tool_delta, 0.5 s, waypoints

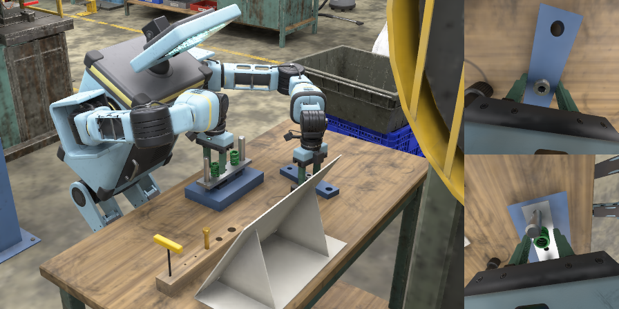R -58 837 1537, 0 100 0, -79 0 62, 46. L 242 925 1609, 0 100 0, 78 0 63, 54. Base. Camera 940, 0 46 89, 100 1 0

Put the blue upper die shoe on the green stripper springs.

R511491428500500500500 L500501499500500500490
